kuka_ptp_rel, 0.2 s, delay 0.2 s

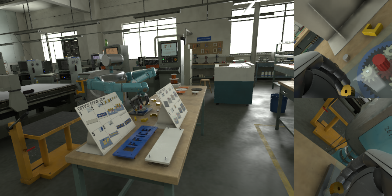R joints 102 18 -95 68 123 -105 -129, 490 -110 63, 1 9 -100, -100 0 -1, 19, tips 15 29 125, 21 64 126, 4 62 125. L joints 113 17 -107 124 58 -94 121, 460 53 63, 3 4 -100, -98 -22 -4, 20, tips 15 -28 124, 21 -64 126, 4 -63 126. Torso joints 209. Base. Camera 1463 -1292 518, -57 79 -23, 82 57 -6

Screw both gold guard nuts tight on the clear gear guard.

R: PTP_REL {A1 -0.14, A2 0.50, A3 0.40, A4 -0.08, A5 0.85, A6 0.79, A7 2.42}
R: GRIP(1.0)
R: SET_thumb({thumb_x 1.7, thumb_y 7.9, thumb_z -5.6})
R: SET_index({index_x 0.3, index_y -5.2, index_z -2.8})
R: SET_middle({middle_x 0.3, middle_y -3.1, middle_z -1.9})
L: PTP_REL {A1 1.05, A2 1.32, A3 -0.84, A4 1.22, A5 -1.03, A6 2.61, A7 -2.10}
L: GRIP(0.0)
L: SET_thumb({thumb_x 1.0, thumb_y -8.8, thumb_z -6.5})
L: SET_index({index_x -0.3, index_y 6.1, index_z -4.1})
L: SET_middle({middle_x 0.2, middle_y 3.2, middle_z -1.4})
SET_torso({t1 -1.1})
